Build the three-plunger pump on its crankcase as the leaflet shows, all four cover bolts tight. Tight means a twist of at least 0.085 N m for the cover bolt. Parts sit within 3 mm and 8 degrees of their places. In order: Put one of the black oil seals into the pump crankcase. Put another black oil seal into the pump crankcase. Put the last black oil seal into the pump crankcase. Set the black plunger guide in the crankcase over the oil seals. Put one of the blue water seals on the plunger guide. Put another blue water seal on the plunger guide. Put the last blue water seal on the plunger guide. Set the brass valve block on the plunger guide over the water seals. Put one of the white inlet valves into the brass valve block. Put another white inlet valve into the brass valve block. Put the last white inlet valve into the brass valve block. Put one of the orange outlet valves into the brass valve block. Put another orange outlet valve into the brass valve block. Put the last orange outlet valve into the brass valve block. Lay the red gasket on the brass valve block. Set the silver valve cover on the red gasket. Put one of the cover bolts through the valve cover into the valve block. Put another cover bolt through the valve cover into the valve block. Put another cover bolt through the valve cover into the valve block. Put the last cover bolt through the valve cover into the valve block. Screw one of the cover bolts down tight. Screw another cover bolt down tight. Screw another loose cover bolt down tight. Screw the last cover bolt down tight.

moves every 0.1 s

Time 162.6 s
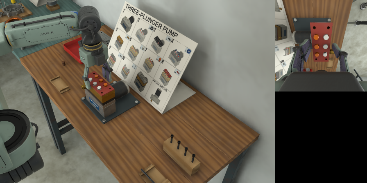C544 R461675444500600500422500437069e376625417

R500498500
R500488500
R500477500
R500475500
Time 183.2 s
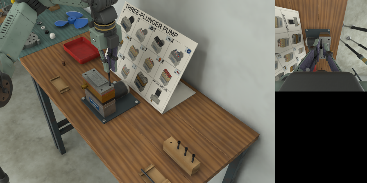C544 R474652435500600500422500437009e405616488

R500505500
R500506500
hold
hold
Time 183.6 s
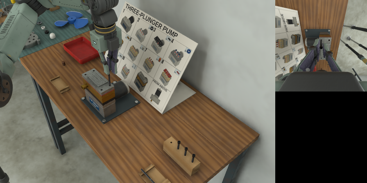C544 R474653435500600500422500437009e405617488

hold
R500505500
R500511500
R500517500
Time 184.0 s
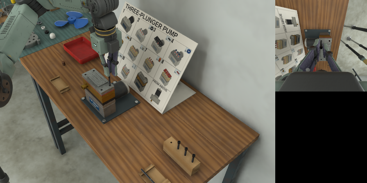C544 R474657435500600499422500437009e405618489

R500521500e499507503
R500521500
R500518500
R500514500
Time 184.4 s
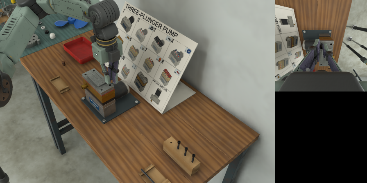C544 R474665435500600500422500437009e405622490

R500511499
R500508499
R500505500
hold
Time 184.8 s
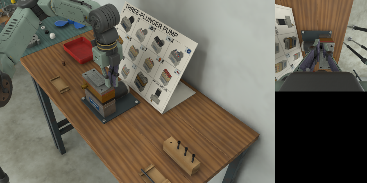C544 R474668435500600499422500437009e405624491

hold
R501500501500500500509
hold
hold
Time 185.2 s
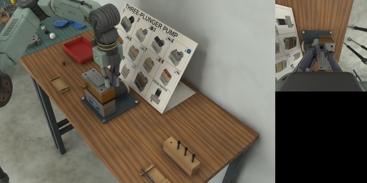C544 R474668435500600499422500437018e405624491

hold
R500498499500500500506
R503490496
R509483492e510487492
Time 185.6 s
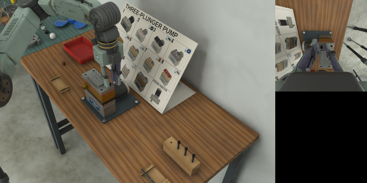C544 R475665434500600499422500437024e406623490

R520487481e524486487
R532496471e539490481
R538504467e545494478
R539508466e544497476
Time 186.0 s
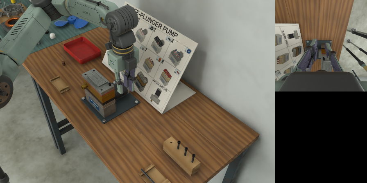C544 R489664422499600499422499437024e421618483

R538509467e542499474
R539510466e541502472
R539511466e540504470
R538511466e537506469
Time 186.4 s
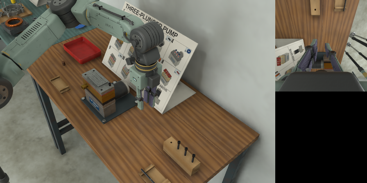C544 R506669408499600500422499437024e439619471

R537511467e535506467
R538511466e534507464
R536510468500501499500e530507464
R533510471
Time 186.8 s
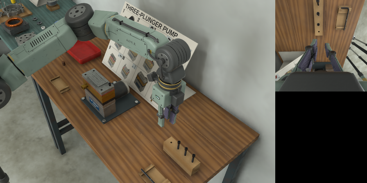C544 R522673394499600500422499438024e454622455

R525510478
R519511483
R513510489
R509509492
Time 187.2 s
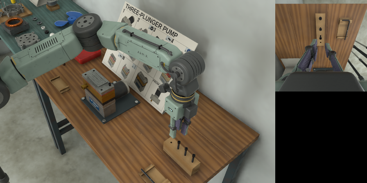C544 R529677387499600500422499438024e461625446

R505506496
hold
hold
hold
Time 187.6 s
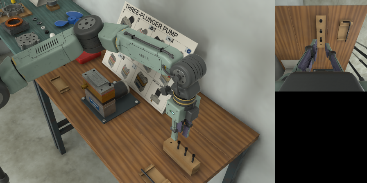C544 R530678386500600500422499438024e462626445

R500507501
R500514501e499503503
R500516501
R500512500
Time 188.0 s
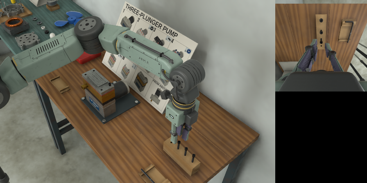C544 R530683387500600500422499438024e462628445

R500509500
R500506500
R500503500
hold
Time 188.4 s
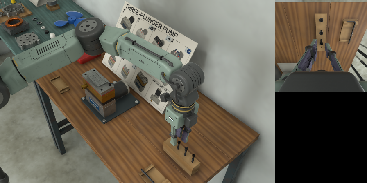C544 R530685387500600500422500438024e462629446

hold
R500500500500500500484
hold
hold
hold
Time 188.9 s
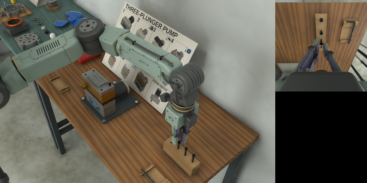C544 R530685387500600500422499438010e462629446

hold
hold
hold
R500500500500500500497
hold
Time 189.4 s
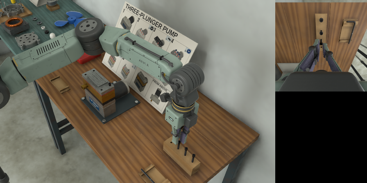C544 R530685387500600500422499438009e462629446

hold
hold
hold
R500486500
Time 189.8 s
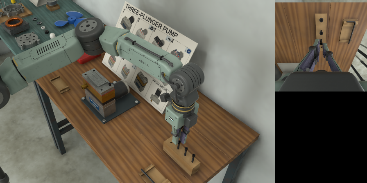C544 R530685387500600500422499438009e462629446

R500471500
R499457500e496479494
R497451503e494475495
R486457515e486478511
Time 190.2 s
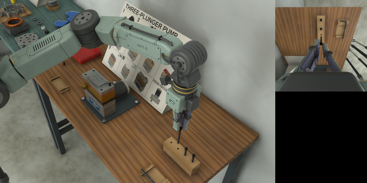C544 R529666388500600499422500438009e460621444

R473470528e477483529
R464479536e470486539
R462483538e467490541
R460487539e464492540
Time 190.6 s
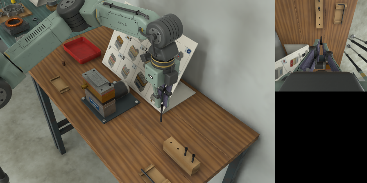C544 R514657403501600500422500438009e448615459

R460489539e462494538
R460489539e461496535
R461489537e461497531
R459489538e458499530
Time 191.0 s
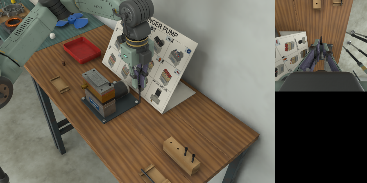C544 R496652419501600500422500438009e431613474

R460488538e458501527
R460488540e455502525
R461489538e456504522
R461489539e455506520
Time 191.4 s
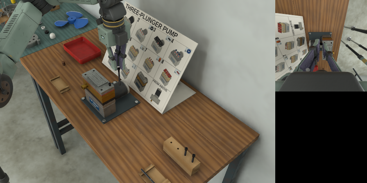C544 R479647435501600499422500438009e412614485

R462489538e456507517
R461490539500499501500e455508514
R462492537e452502509
R468495531e454496503
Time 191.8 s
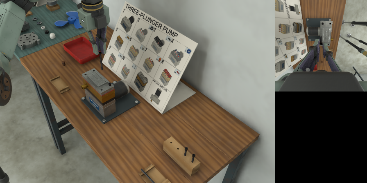C544 R463643451501600499422500437009e391616491

R474499525e464500502
R481504519e474504502
R487508512e480500500
R493510506e484496498
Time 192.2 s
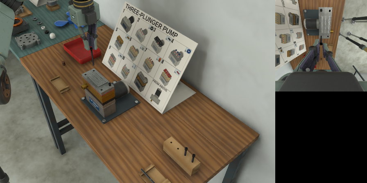C544 R455645458500600499422500437009e378616491

R497509502e490494497
Re495496498
hold
hold
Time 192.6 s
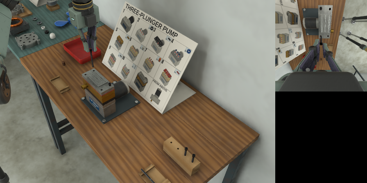C544 R455647458500600499422500437009e376615490

R500504502
R500508503
R500508502
R500507501
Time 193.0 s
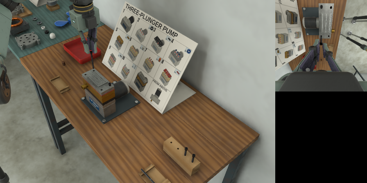C544 R455649459500600499422500437009e375616491

R499506500
R499505500
R500504500
R501505500
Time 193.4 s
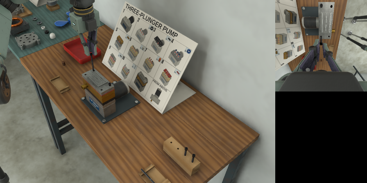C544 R455652459500600500422500437009e375618491

R501506500
R500505500
R500503499
hold
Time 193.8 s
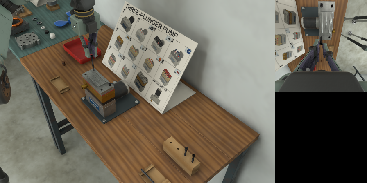C544 R455653459500600499422500437009e375619492

hold
hold
R500505501
R500510501
R500517501e497505501
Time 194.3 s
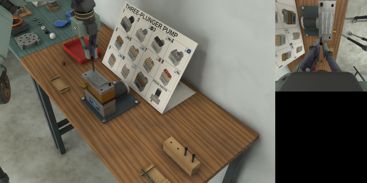C544 R455656459500600499422500437009e375620492

R500521500
R500520500
R500518500
R500514500
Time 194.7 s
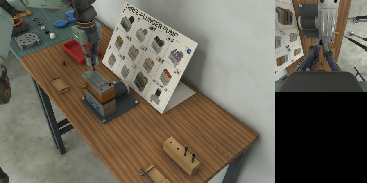C544 R455664459500600499422499437009e374624493

R500511500
R500507500
R500505500
R500503500
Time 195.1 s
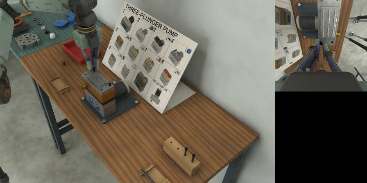C544 R455668459500600499422500437009e374626494

hold
hold
R500500501500500500509
hold
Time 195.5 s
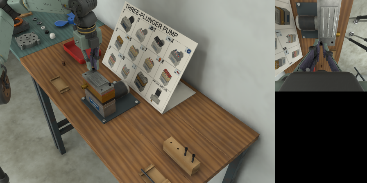C544 R455668459500600499422499437011e374626494

hold
hold
R502494498500500500506
R504483496e505487497
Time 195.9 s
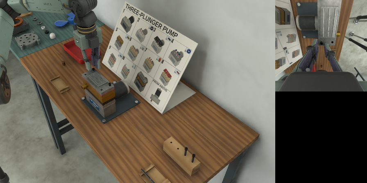C544 R455667459500600499422499437021e374625494

R511478488e515481495
R524482475e532480494
R534493466e545483493
R537501462e549485491
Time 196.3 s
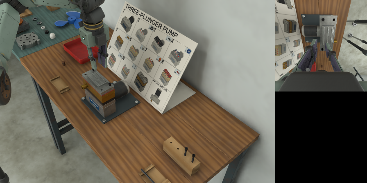C544 R465660450499600500422499437024e387617491

R538505461500500499500
R537508462
R538509462e553504487
R538509462e555511485
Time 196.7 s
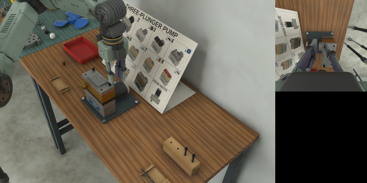C544 R481663433500600500422500437024e409615486

R539509461e553508480
R539508461e548503475
R538508462e544501472
R538509463e542502470
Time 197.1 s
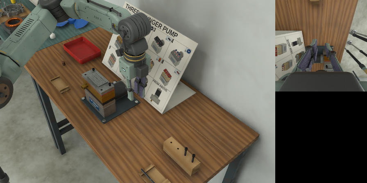C544 R498667416499600500422499437024e431617476

R538509463e540503468
R538508462e539505465
R538508462e537506463
R539508462e535507460
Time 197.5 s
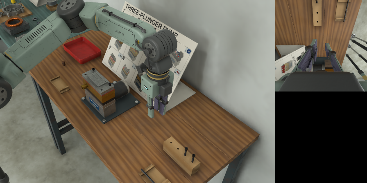C544 R514670400499600500422499437024e448619461

R538509463500501499500e532509459
R535510465e528510459
R531510470e522509463
R524509477
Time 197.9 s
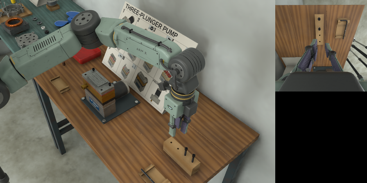C544 R530674385499600500422499438024e461623443

R517509484
R511511490
R507509494
hold
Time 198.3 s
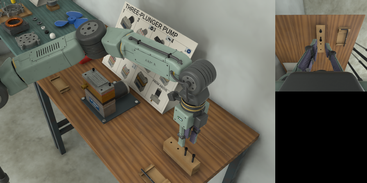C544 R535678380500600500422500438024e465626436

hold
hold
R500508501
R500515501
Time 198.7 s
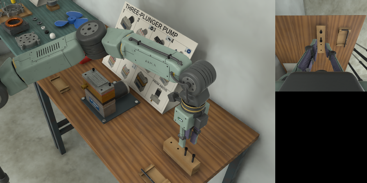C544 R535679380500600500422500438024e465627436

R500516501
R500512501
R499508501e500501502
R500506501e499499501
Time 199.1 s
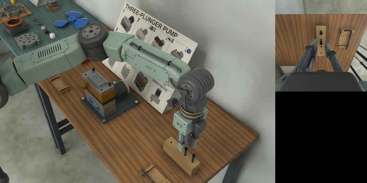C544 R535685380500600500422500438024e465629438

R500503500
hold
R500500500500500500484
R500500500
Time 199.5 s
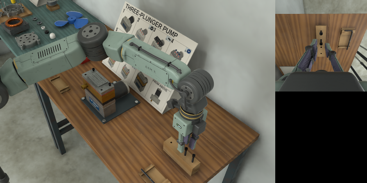C544 R535685380500600500422500438023e465629438

hold
hold
hold
hold
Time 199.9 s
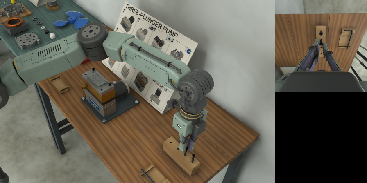C544 R535685380500600500422500438009e465629438

R500500500500500500497
hold
hold
hold
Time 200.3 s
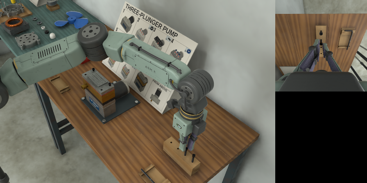C544 R535685380500600500422500438009e465629438

hold
R500487500
R500472500
R499458500
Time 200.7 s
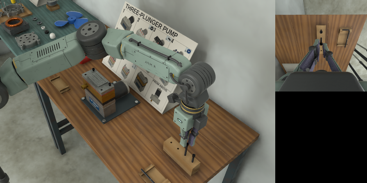C544 R535678380500600500422500438009e465627437

R497452503e494476494
R485457513500498500500
R471470524500496500500
R463479532500495500500e474483542
